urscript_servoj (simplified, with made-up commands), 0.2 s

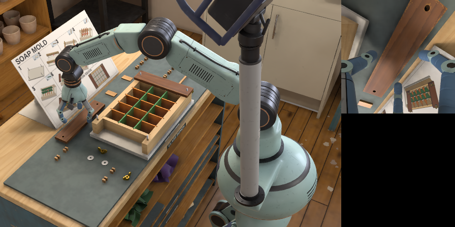R joints -11 49 64 -1 59 12, 613 128 46, 0 1 -100, 100 0 0, 86, tips 0 -51 147, 44 25 147, -44 25 146. Torso joints 280. Base. Camera -285 1069 1168, 35 -66 -66, -88 -48 1
servoj([-0.1970, 0.8553, 1.1204, -0.0169, 1.0335, 0.2008])
rq_move(102)
set_thumb([0.000, -0.051, 0.147])
set_index([0.044, 0.025, 0.147])
set_middle([-0.044, 0.025, 0.146])
set_torso([0.280])
set_base([0.000, 0.000, 0.0000])

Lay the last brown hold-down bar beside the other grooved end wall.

servoj([-0.1970, 0.8765, 1.1233, -0.0171, 1.0087, 0.2013])
rq_move(100)
set_index([0.045, 0.026, 0.147])
